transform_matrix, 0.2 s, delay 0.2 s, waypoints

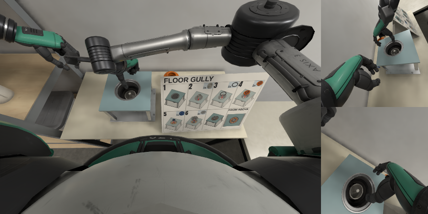R 396 142 207, 0 0 -100, 100 -8 0, 72, tips 15 4 124, 23 92 126, 6 91 125, -10 40 66, -22 39 59. L 400 342 274, 0 0 -100, -49 87 0, 18, tips 15 -30 125, 24 -63 125, 7 -63 126, -10 -40 66, -22 -39 59. Base. Head 0 62. Camera 81 0 572, 43 0 -90, 0 -100 0
right matrix: 0.081 0.997 0.003 0.396 0.997 -0.081 0.000 0.142 0.000 0.003 -1.000 0.207; gripper: 0.072; thumb: 0.015 0.004 0.124; index: 0.023 0.092 0.126; middle: 0.006 0.091 0.125; ring: -0.010 0.040 0.066; little: -0.022 0.039 0.059
left matrix: -0.869 -0.495 0.003 0.400 -0.495 0.869 0.000 0.342 -0.002 -0.001 -1.000 0.274; gripper: 0.018; thumb: 0.015 -0.030 0.125; index: 0.024 -0.063 0.125; middle: 0.007 -0.063 0.126; ring: -0.010 -0.040 0.066; little: -0.022 -0.039 0.059
base: 0.000 0.000 0.000
head: 0.000 1.080

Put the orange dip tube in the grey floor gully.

right matrix: 0.219 0.976 0.003 0.429 0.976 -0.219 -0.001 0.123 0.000 0.003 -1.000 0.213; gripper: 0.068; thumb: 0.015 0.006 0.124; index: 0.023 0.089 0.126; middle: 0.006 0.087 0.125; little: -0.021 0.039 0.059
left matrix: -0.863 -0.506 0.002 0.401 -0.506 0.863 -0.001 0.341 -0.001 -0.002 -1.000 0.274; thumb: 0.015 -0.029 0.125; index: 0.024 -0.064 0.125; ring: -0.010 -0.039 0.065; little: -0.021 -0.039 0.059
head: 0.001 1.079
